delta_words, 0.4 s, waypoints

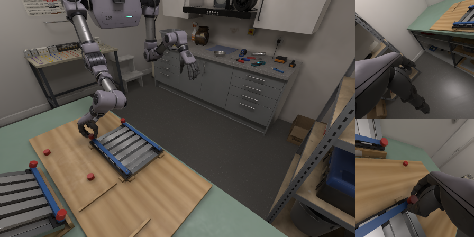R -405 563 614, 0 100 -1, -99 0 13, 22, tips 16 28 125, 22 66 125, 5 65 126, -12 43 56, -28 40 51. L 61 421 1035, 0 100 0, -55 0 83, 96, tips 15 12 123, 26 -105 124, 5 -106 125, -16 -106 122, -40 -102 103. Base. Camera 634, 1 60 80, 100 -2 0

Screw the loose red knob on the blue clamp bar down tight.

R down 2 away 2 ccw 49 open 12t500495500i501506500m500507499r500499505l501498505 L right 0t500500500 B499500500
